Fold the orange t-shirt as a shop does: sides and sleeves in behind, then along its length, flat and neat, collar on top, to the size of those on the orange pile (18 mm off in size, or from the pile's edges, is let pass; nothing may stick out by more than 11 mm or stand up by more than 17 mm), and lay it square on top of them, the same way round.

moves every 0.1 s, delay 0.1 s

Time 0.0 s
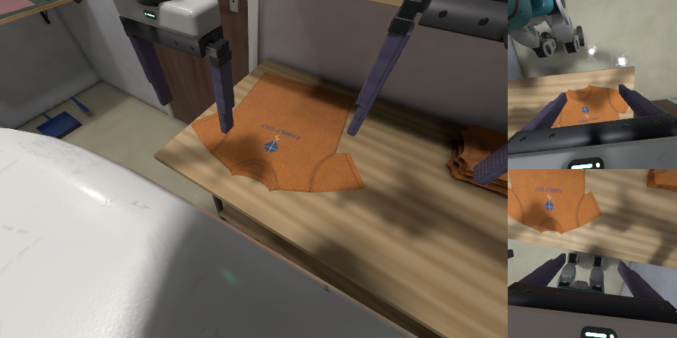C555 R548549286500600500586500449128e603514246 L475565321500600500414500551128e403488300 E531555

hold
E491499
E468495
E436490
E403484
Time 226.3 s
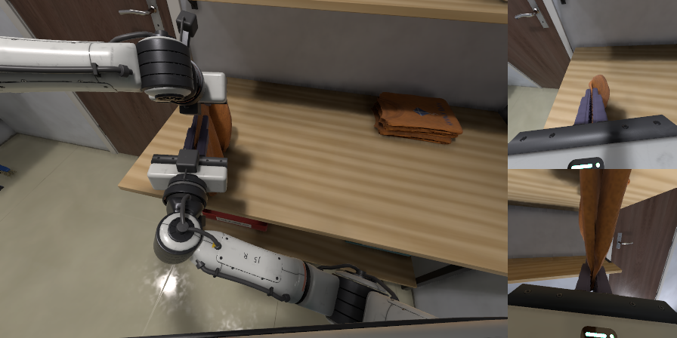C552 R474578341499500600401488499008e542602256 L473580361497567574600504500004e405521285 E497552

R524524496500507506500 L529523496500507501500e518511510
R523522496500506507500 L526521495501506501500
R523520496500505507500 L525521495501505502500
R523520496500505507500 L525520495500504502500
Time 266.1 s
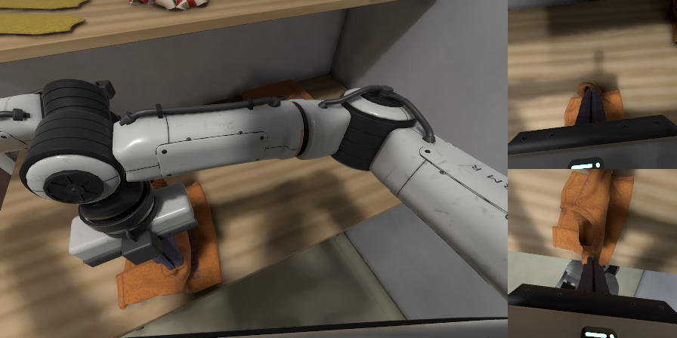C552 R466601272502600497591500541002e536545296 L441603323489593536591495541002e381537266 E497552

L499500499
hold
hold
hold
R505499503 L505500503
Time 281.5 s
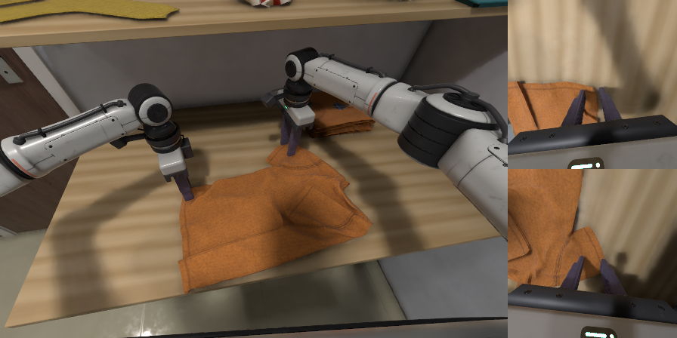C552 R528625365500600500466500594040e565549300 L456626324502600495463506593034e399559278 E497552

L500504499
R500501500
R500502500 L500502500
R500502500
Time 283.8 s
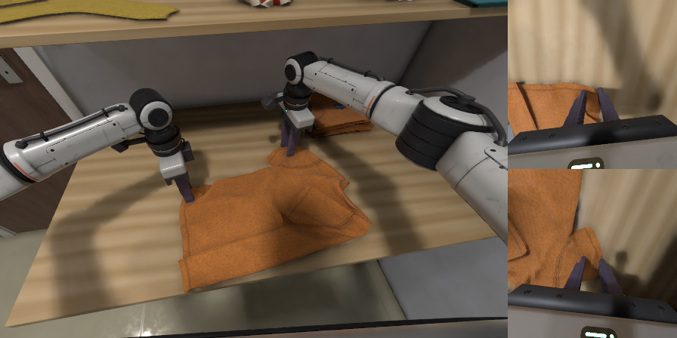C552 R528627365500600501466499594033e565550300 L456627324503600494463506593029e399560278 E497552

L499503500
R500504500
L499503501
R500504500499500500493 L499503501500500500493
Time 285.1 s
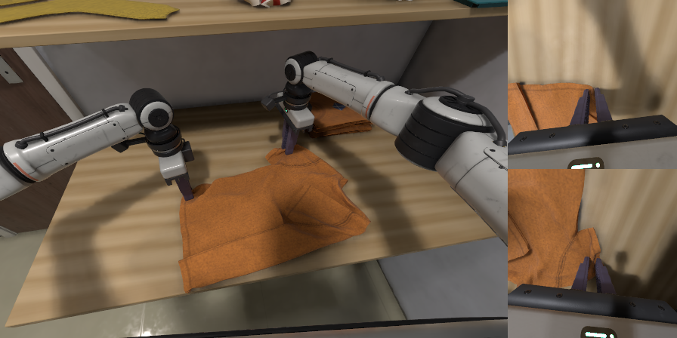C552 R528627365500600501466499594016e565550300 L456627324502600495463506593014e399560278 E497552

L499503501
R501505500 L499503501500499501500
R501505500499500500496 L499503501500499501497
hold
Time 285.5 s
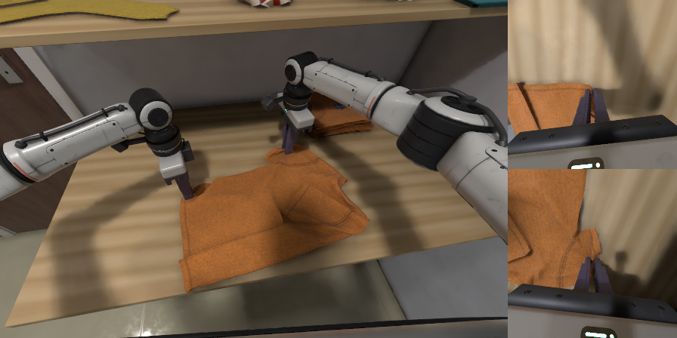C552 R528627365500600501466499594011e565550300 L456627324502600494463506593008e399560278 E497552

R500504499499500499503 L499503501500500500504
hold
R501504500500500500495 L499504501501500501495
hold
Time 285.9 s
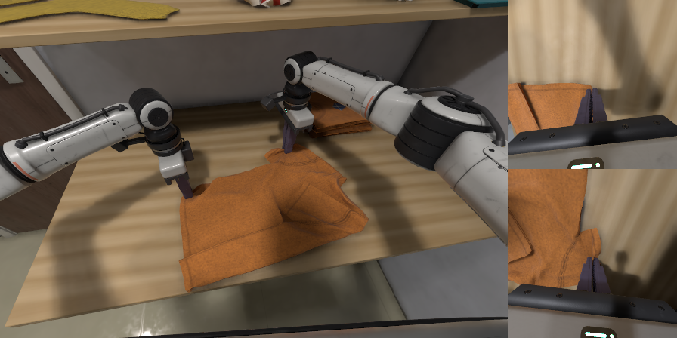C552 R528627365500600500466500594004e564550300 L456627324503600494463506593003e399560278 E497552

L499503500
hold
hold
hold
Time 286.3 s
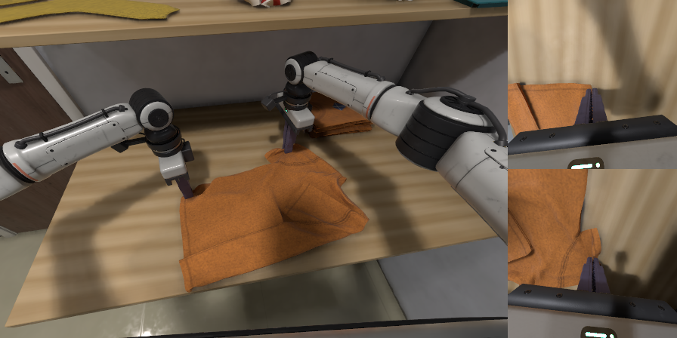C552 R528627365500600501466499594003e565550300 L456627324502600495463505593003e398560277 E497552

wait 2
R500503499500501500500 L498501502501500501500
R500503499502501500500 L498498503502501501500
R501502499503501501500 L497495504504501502500
R501500499503501502500 L496493505505501502500
R501499500504502502500 L496491506506502502500
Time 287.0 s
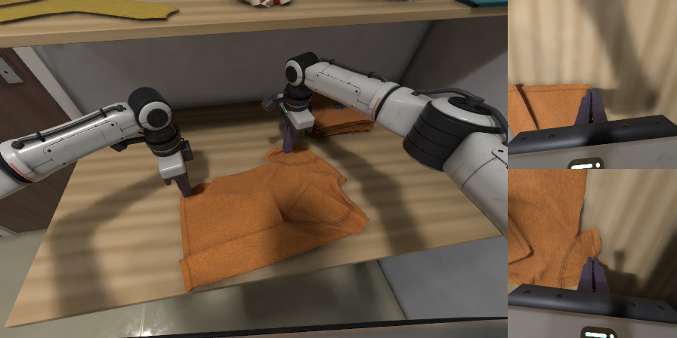C552 R528627365499600504467496594003e569550300 L456626324500600498464502593003e398559277 E497552

R500498500505502502500 L495490507507502503500
R500497500505502502500 L495491507507502503500
R501497500506503502500 L495493508507502503500
R500497500506503502500 L494494509507502502500
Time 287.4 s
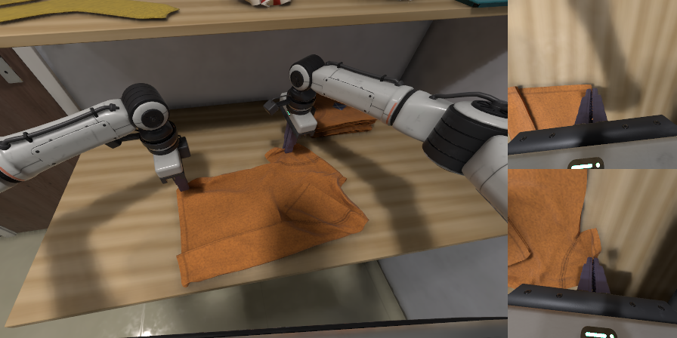C552 R528626365497599511470489595003e576551298 L454622327497600508467491594003e396557276 E497552

R500497500506502502500 L493495509507503502500
R500497500506502502500 L493496509507503502500
R500498500506503502500 L493497509507503502500
R500498500506502501500 L493497509507503502500
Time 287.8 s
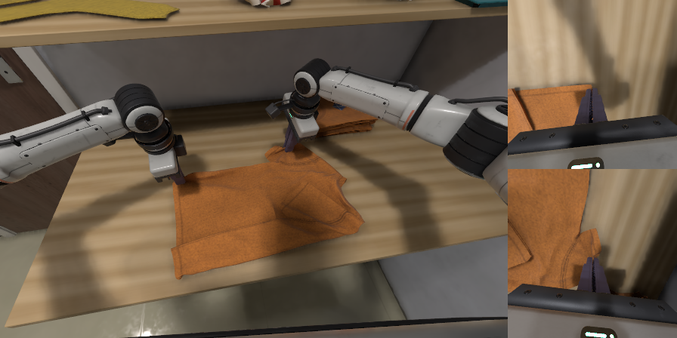C552 R528625365495598520474479594003e583551297 L451619331494598519471481594003e394556275 E497552

R500498500506502501500 L493498509507503502500
R500498500505502501500 L494498508506502502500
R500499499504501502500 L494499507505502502500
R500499500503501502500 L495500506504502501500
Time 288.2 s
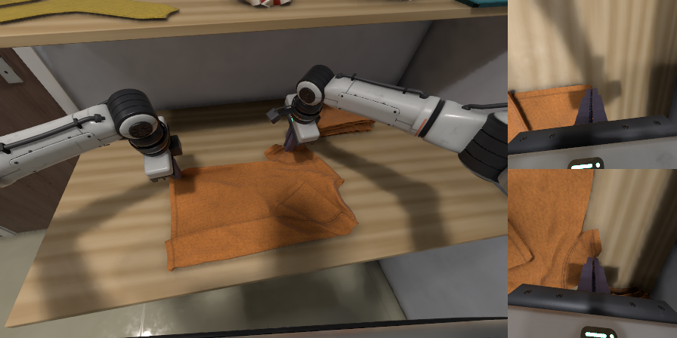C552 R528624365494596529477471593003e588552295 L448618335492596528475471592003e391556273 E497552

R500499500503501501500 L496500505503501501500
R500499500502501500500
R500500500
hold
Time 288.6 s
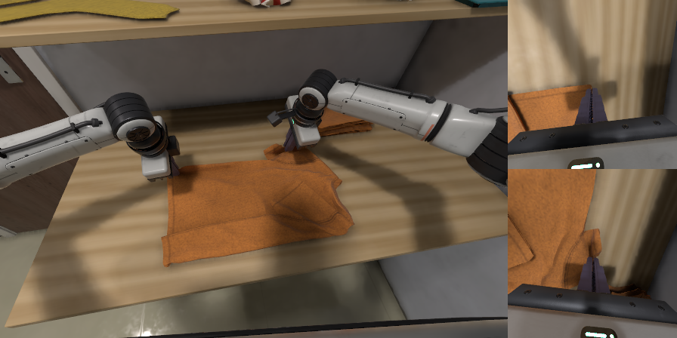C552 R528623364493594533479466592003e590552294 L446618337491594532477466591003e390556272 E497552

hold
hold
hold
R500500501
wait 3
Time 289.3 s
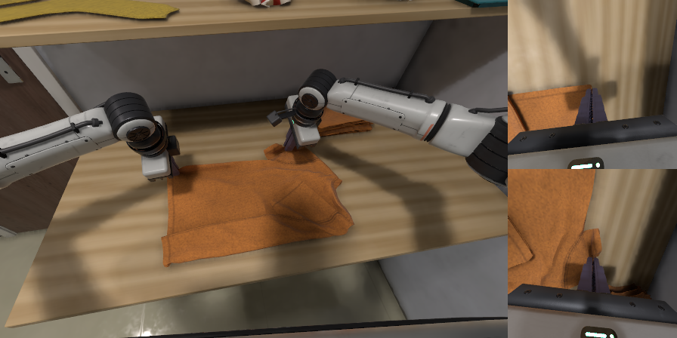C552 R528623365493594533479467592003e590552294 L446618337491594532477466591003e390556272 E497552

R500496499501500500500 L500497500501501500500
R501492497503500500500 L500493499
R502489496504501501500 L500489497501501500500
R501488494503501501500 L500488496501501500500
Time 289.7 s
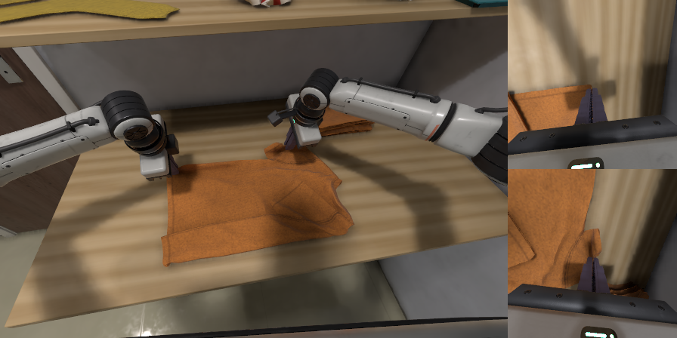C552 R528621364493593535479464591003e591552293 L447616336492594534478466591003e390555272 E497552

R501485492504500501500e512493496 L501487495501501501500
R501484490504500501500e514491495 L502485493502502501500
R503483488505501501500 L502483492
R503482487505501501500 L501483491501501500500
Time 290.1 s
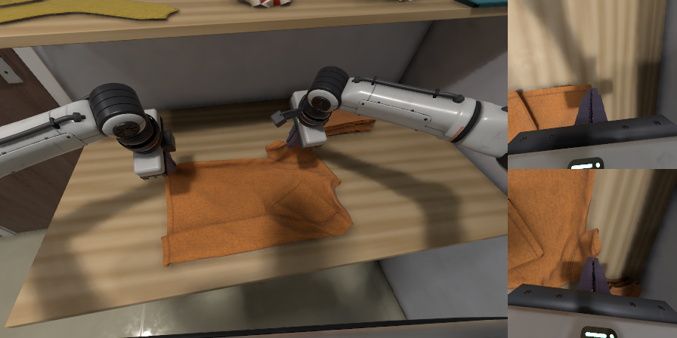C552 R529614360491591541481458589003e597549291 L447610334492593536480463591003e388553271 E497552

R503482485 L502484489500501500500
R504483483499501500500 L503485487499501500500
R504485481 L503486486499501500500
R504486481498501500500 L503487485499501500500
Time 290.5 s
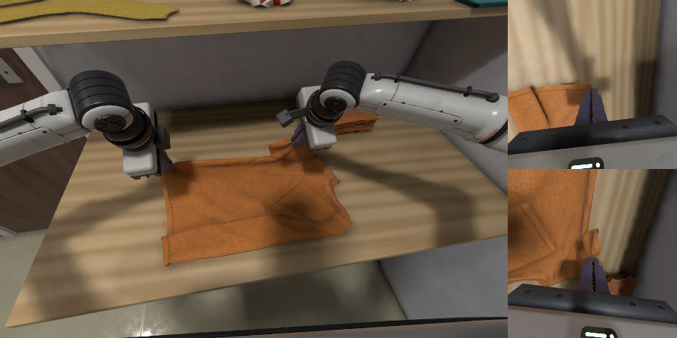C552 R530607353491589544482455588003e603546289 L448603329493593536481463591003e387550271 E497552

R504487482 L503488485498501500500
R503488483 L503489486
R503491485499500499500 L502492488
R502493488 L502494491499500500500
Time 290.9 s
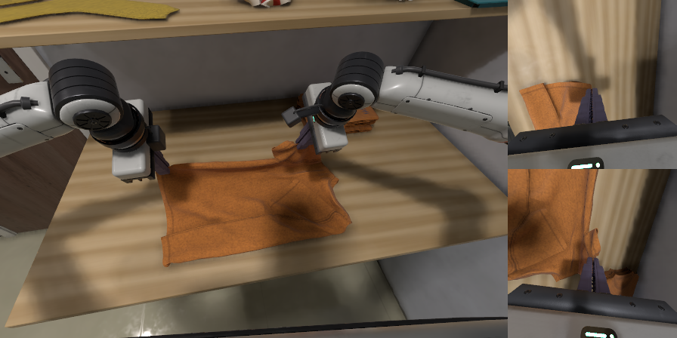C552 R532601345492590543483456588003e606544287 L449598322493594535482465592003e386548270 E497552

R501496494499501500500 L501497495
R501499499
hold
R500500500
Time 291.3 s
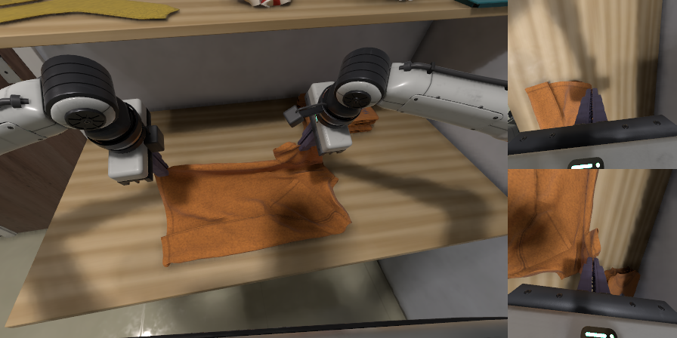C552 R533600343492591542483458589003e607543286 L450596320493594534482466592003e386548270 E497552

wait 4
R500501498 L500503502
R501502495499500500500 L500507503
R501504494 L499510504499501500500
R501504493498500500500 L499511505
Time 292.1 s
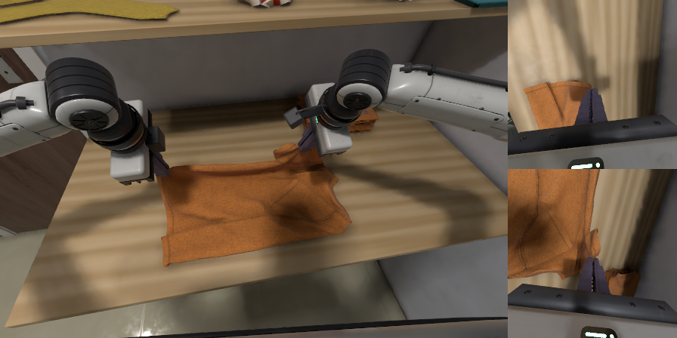C552 R533600342492591541483458589003e608543286 L450598321493594534482466592003e386548270 E497552

R501505492 L499511505499500499500e499500499
R502506491498500499500 L500512503
R502508489498500499500 L500513502499500499500
R502509488498500500500 L500515502
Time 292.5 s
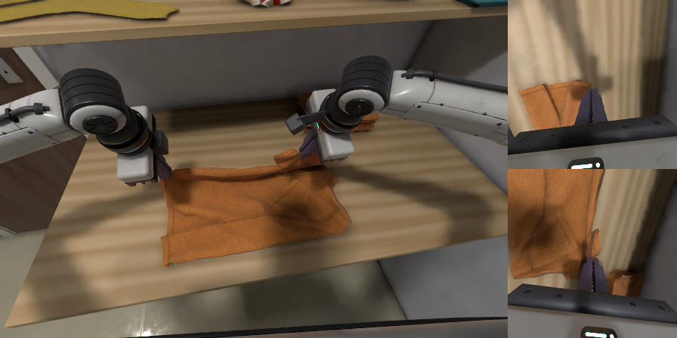C552 R533602338493592539483460590003e608544285 L449603323494595532482468593003e386549270 E497552

R503511488498500500500 L500516500499500500500
R503513488498500499500 L500516498498500500500
R502514487498500499500 L500515496
R502515486498500500500 L500515495498500500500
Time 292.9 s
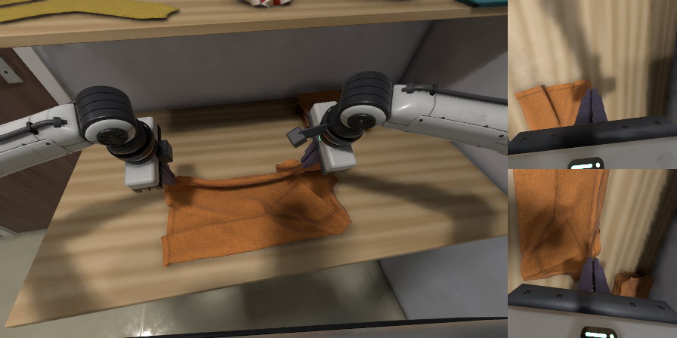C552 R534607333493593536482463591003e610546284 L449610323495595530482470594003e386552269 E497552

R502515487498500500500 L501514494
R502514488498500500500e503502497 L501513494499501500500
R502513488498500500500 L501511493
R502512489498500500500 L501509492500500499500
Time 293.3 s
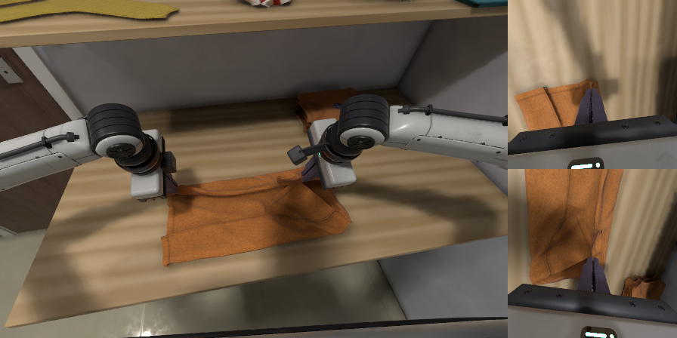C552 R535613327494594533482466592003e611548282 L450616320495596527483472594003e386555268 E497552

R502512490 L502507492
R501511491499500499500 L502506492
R501509492499500499500 L501505492
R501508494499500500500 L501504493
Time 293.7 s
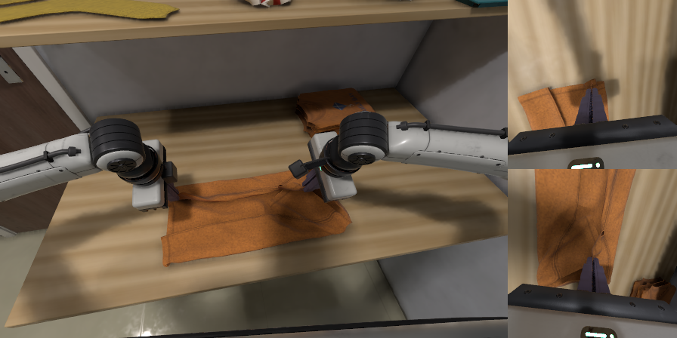C552 R536618323494595532482468593003e612550281 L450619317496596528482472594003e385556267 E497552

L501503496
R501501499
hold
R500500500
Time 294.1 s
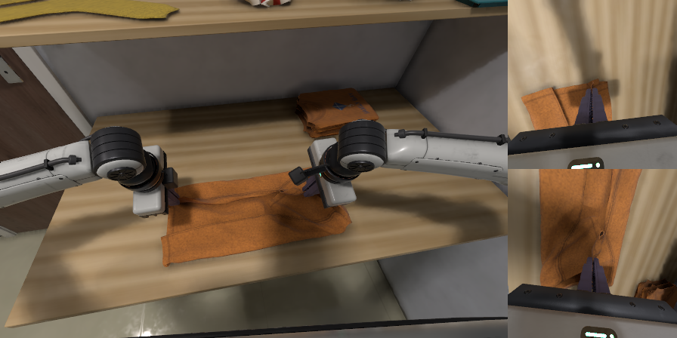C552 R536620321494595531482469593003e613551280 L451621315496596527482472594003e385557266 E497552

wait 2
R500501497 L500500498
R501501494 L500501496500500501500
R502501492501500500500 L501502494501500501500
R502501491 L502503494
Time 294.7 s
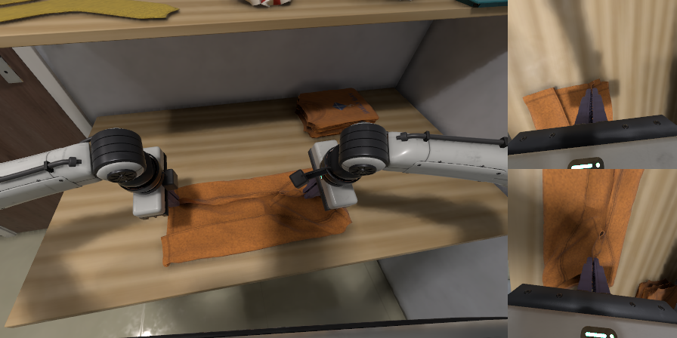C552 R537621320494595531482468593003e613551280 L451621314495596528482472594003e385557266 E497552

R502502490501500500500 L501503493501500501500
R501502491501500500514 L501503493501500501514
R501501492501500500513 L501502495501500500513
R502500494 L501502496501500500500
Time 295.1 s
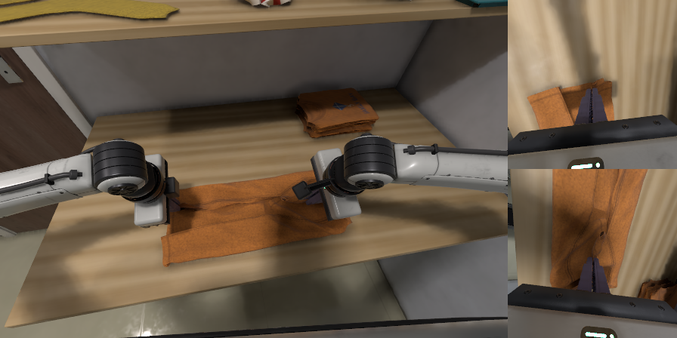C552 R537621316494594533482467593003e615552278 L451622311494595529483470594003e385558265 E497552

R501501496 L500501497
hold
L500500500
R500500499
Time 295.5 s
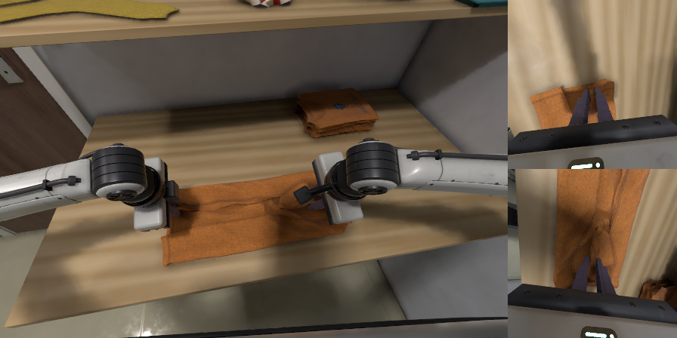C552 R538622314494594533482466592016e615552277 L451623310494595530482469594016e385559265 E497552

R501500495 L501500497
R502500491499500500500 L501500493499500500500
R502500489498500500500 L502501491
R502500489497500500500 L502501491499500500500
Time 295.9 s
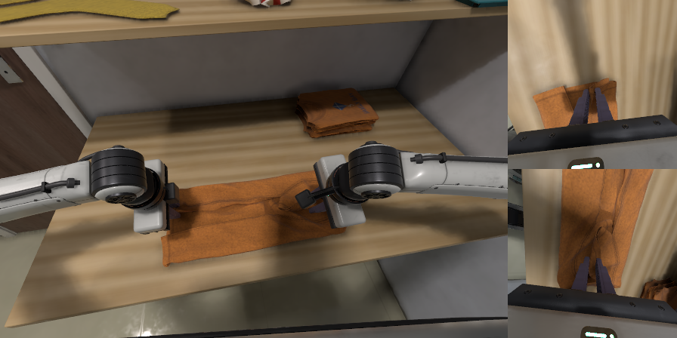C552 R538622311494594532482467593016e616552276 L452623308494595529482470594016e384559265 E497552

R503500488497500499500 L502500491499500500500
R503500488497500499500 L501500490498500500500
R503500488497500499500 L502500490498500499500
R503499488496500499500 L502500491497500499500
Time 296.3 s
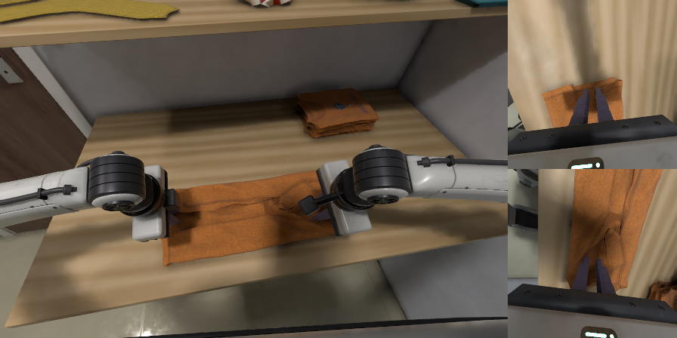C552 R539622306495596528482472594016e617552276 L452623304494596527482472594016e384559264 E497552

R502497488494500499500 L502498491496500499500
R502494488493500499500 L502495491495500499500
R503492490492500499500 L501493492494500499500
R504490492492500499500 L500491493494500499500
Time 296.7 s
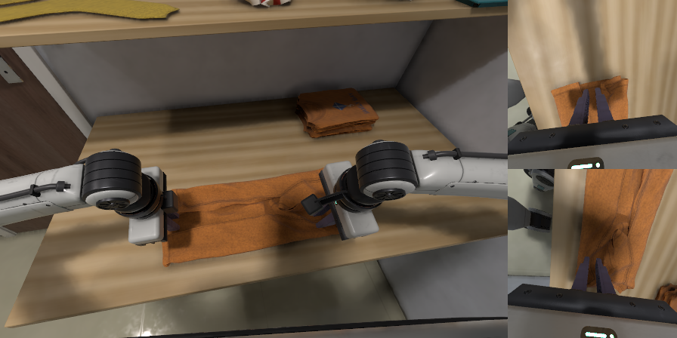C552 R541620301496598519481480596016e617551276 L453621300496598521482478596016e384559264 E497552

R505488496492500498500 L498488495493500499500
R507486499493500498500 L496486497492500499500
R511484502493500499500 L493484498491500499500
R514482503494500499500 L492481499492500498500
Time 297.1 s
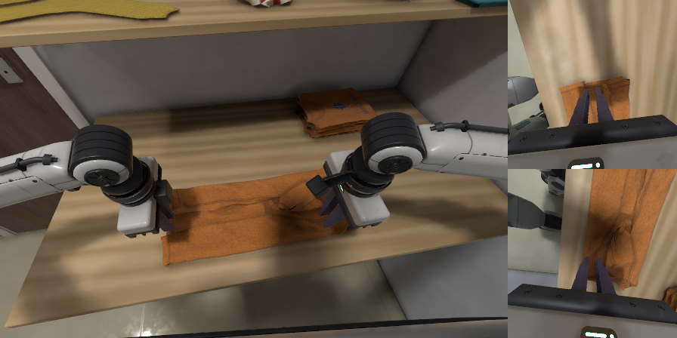C552 R543614300498600508481492598016e617547276 L452616298497599510482489598016e384556265 E497552

R515481505494500499500e505486497 L491479500493500498500
R514483505495500499500 L491481501494500499500
R509490503497500499500 L495489501496500500500
hold
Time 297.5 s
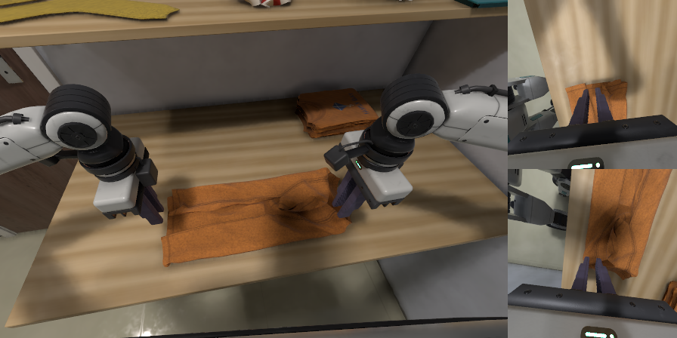C552 R549607301500600500481500598016e620542275 L448608298500600501482499598016e382552265 E497552

L500500500
hold
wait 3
L499501501
hold
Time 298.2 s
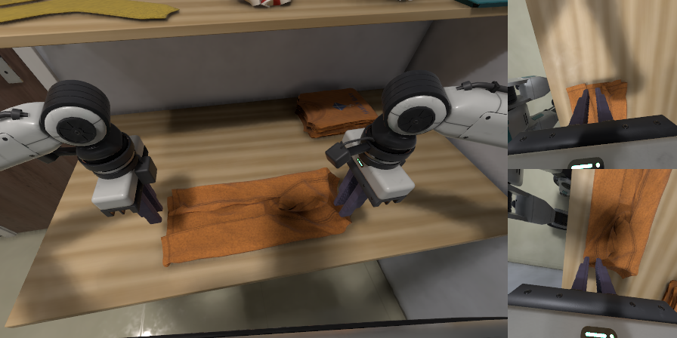C552 R550606302500600500481500598016e620542275 L448608298499600500482500598016e382551265 E497552

hold
hold
B500500495
B500500482
R501500500 L501499500 B500500464
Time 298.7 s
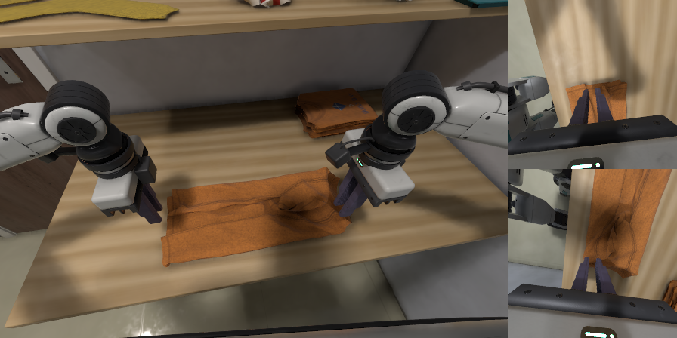C552 R550606302500600500481500598016e620542275 L448608298499600500482500598016e382551265 E497552

B500500450
B500500442
R501500500 L501500500 B500500441
B500500448
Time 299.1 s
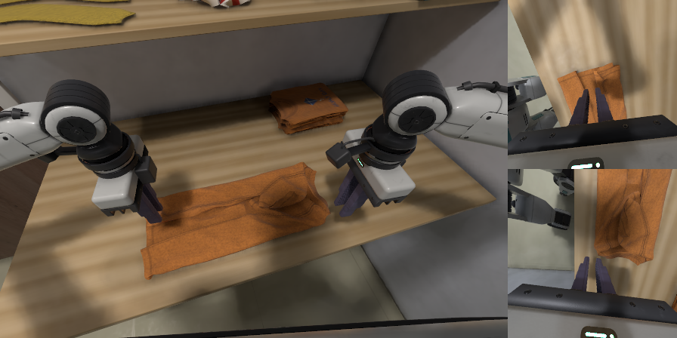C552 R550607301500600500481500598016e620542275 L448608298500600500482500598016e382551265 E497552

B500500462
L499500500 B500500480
R498499500 L498500500
hold
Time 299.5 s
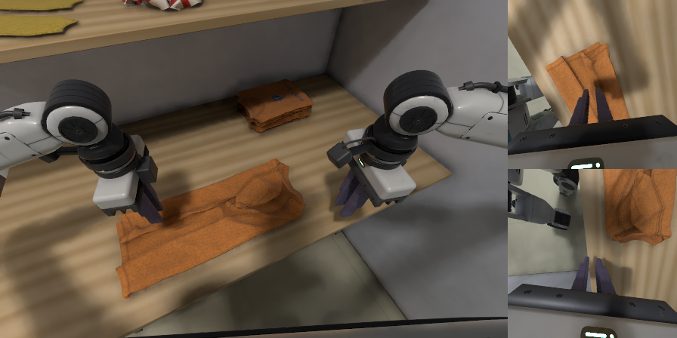C552 R550607302500600500481500598016e620542274 L448608298499600500482500598016e382551265 E497552

hold
hold
R499500501500501500506 L500500500500500500520
R495500504500505500500 L500500501500502500500
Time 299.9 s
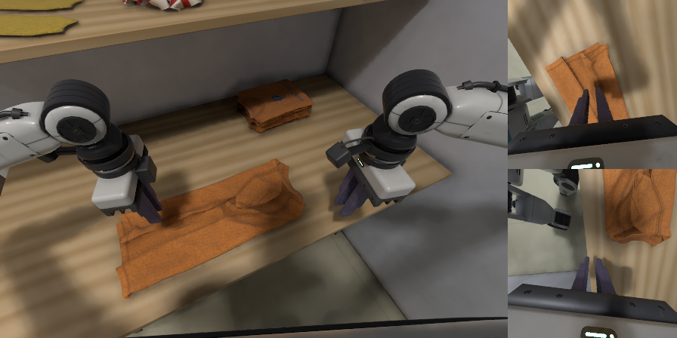C552 R550606302500600500481500598016e620542275 L448608298499600500482500598016e382551265 E497552

R490500507500509500500 L500500501501504500500
R488501509500511500500 L500500502501505500500
R487501510500513500500 L500501502501506500500
R486501510500513500500 L500501503501506500500
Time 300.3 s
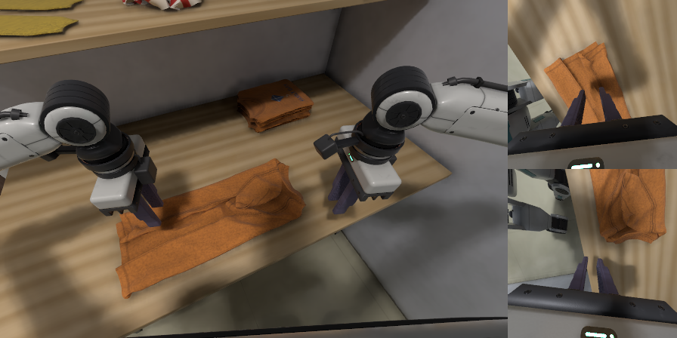C552 R546606304500600500492500600022e617543278 L448608299499600501487499599036e382551265 E497552

R485501510500513500500 L500500502501506500500
R484502510500514500500 L500500502501507500500
R484502511501514500500 L500500503501508500500
R484502512501514500500 L499500503501508500500
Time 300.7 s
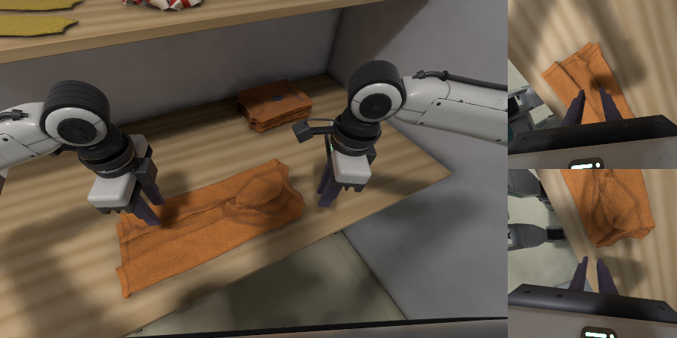C552 R540607309500600499513501599022e610544284 L448608300499600502497498600036e382551265 E497552

R483503512500515500500 L499500503501508500500
R482503512500515500500 L500500503501509500500
R482503512500515500500 L500501504501509500500
R481503512501515501500 L500501504501509500500
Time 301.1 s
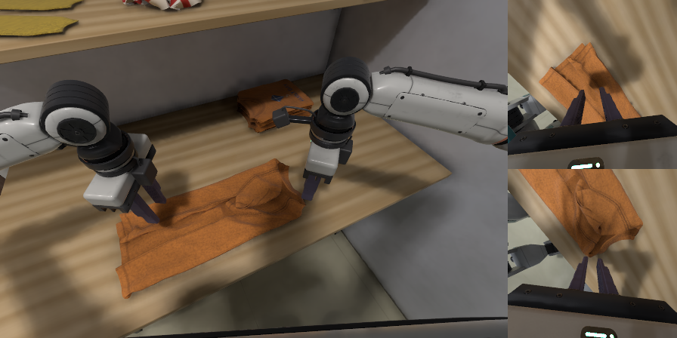C552 R532608314501600500535500594022e602545289 L448608301500600504509496599036e382551265 E497552

R481504512501515501500 L500500503501509500500
R480504513500515500500 L500500503502510500500
R478504514500515500500 L500500504502510500500
R476505515501515500500e476499510 L500501504501510500500
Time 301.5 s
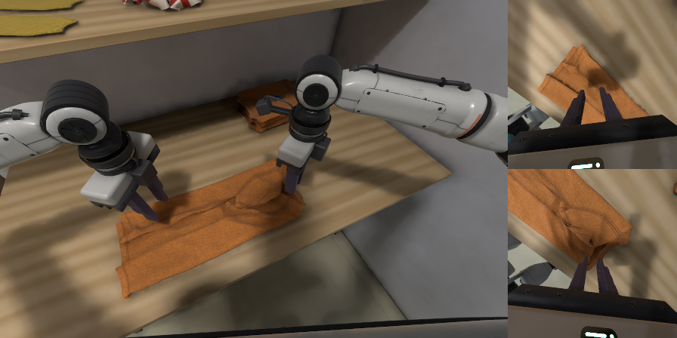C552 R523610319500600499556500583022e594547293 L448608303500600506524494597036e382551265 E497552

R475506516501515500500 L500501504501510500500
R475506516501514500500 L500500504502511500500
R476508515500514500500 L499500504502511500500
R480508512500514501500 L500500504502510500500
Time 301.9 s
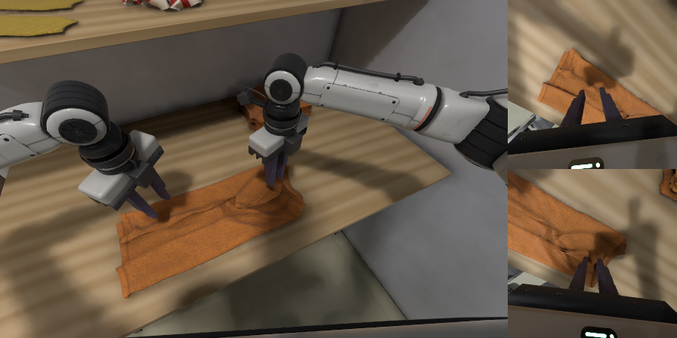C552 R513612326501600500573500568022e582547298 L448608305501600508539492592036e381551264 E497552

R484509509501514501500 L500501504501510500500
R489509506501512500500 L500500503501511500500
R493510503501509500500 L500500503502511500500
R496511501501505500500 L500500504502510500500
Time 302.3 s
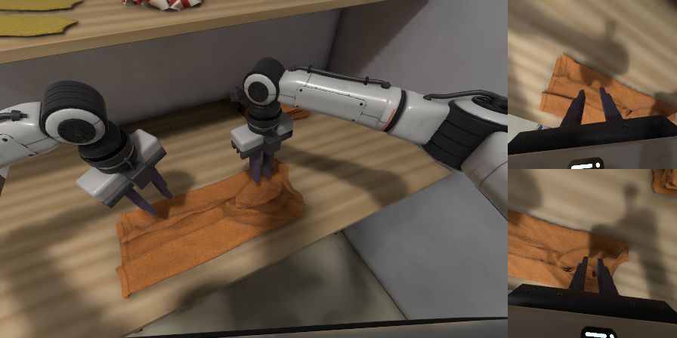C552 R505616330500600500585500552022e573550299 L448608306503600509554491584036e381550264 E497552

R498512500500503500500 L500501504501510500500
R499512500500503501500 L500501504501510500500
R500512500 L500500503502509500500
R502508496500501500500 L500500503502509500500
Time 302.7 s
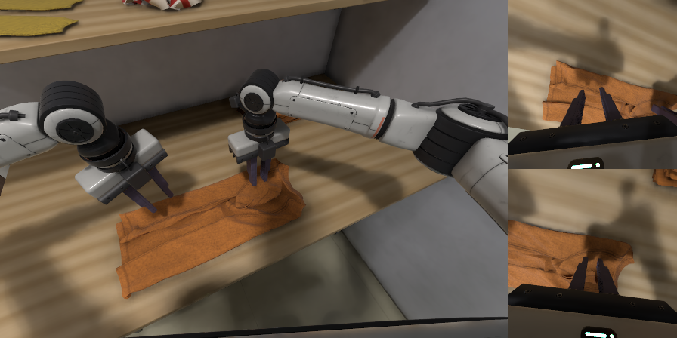C552 R504621331500600500589500546022e572552299 L448609308504599511566489574036e380550263 E497552

R504502491 L500500503501509500500
R506500488 L500501503501509500500
R507500488 L500500503501509500500
R506500488 L500500503501508500500
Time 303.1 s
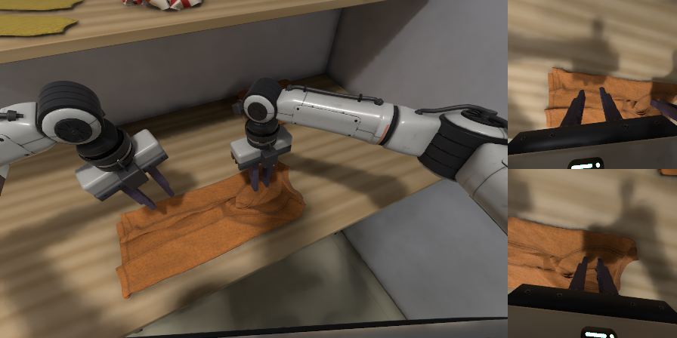C552 R506623327500600500589500545022e575554298 L448609309506599513576487564036e380550263 E497552

R506500488 L500500503501507500500
R506500488 L500500502501507500500
R507500487e510498498 L500500502501507500500
R507500487 L500500502501506500500
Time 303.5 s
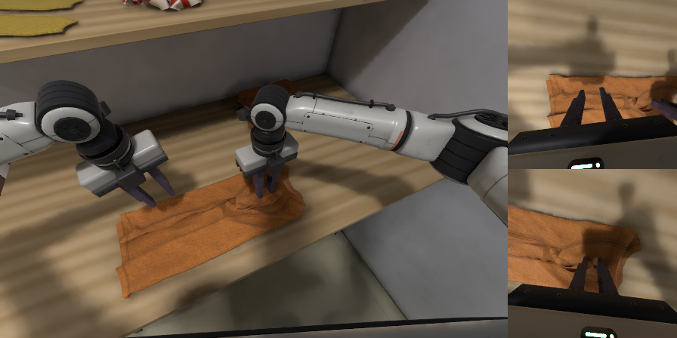C552 R508623322500600500589500545022e579555297 L448609310507599513583487555036e379550262 E497552

R507500487 L500501502501505500500
R507501487 L500501502501505500500
R506501487 L500500502501505500500
R506501487
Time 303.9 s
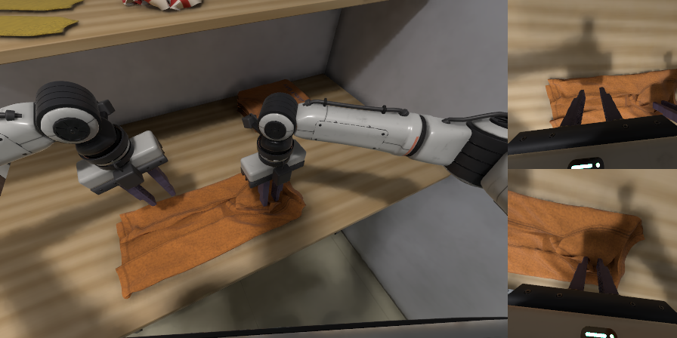C552 R512624316500600500589500545022e584555295 L448609311508599514587486547036e379550262 E497552

R507501487
R507501487
R506500486
R507500486
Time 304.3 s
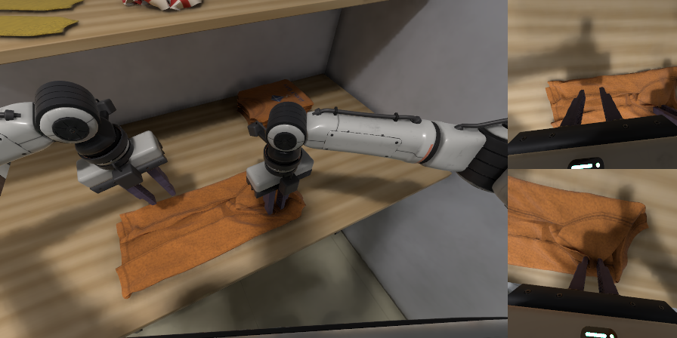C552 R514624311500600500589500545022e588555294 L448609312509599514588486545036e379550262 E497552

R507499487
R506498489
R506497492
R507493495
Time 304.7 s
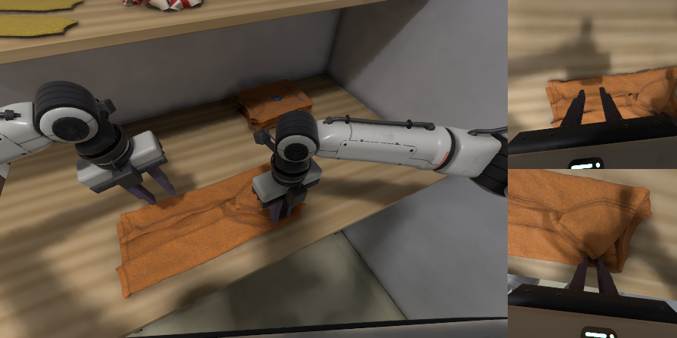C552 R517623305500600500589500545022e592556292 L448609312509599514588486545036e379550262 E497552

R510488497
R512483500
R514481502
R515478504
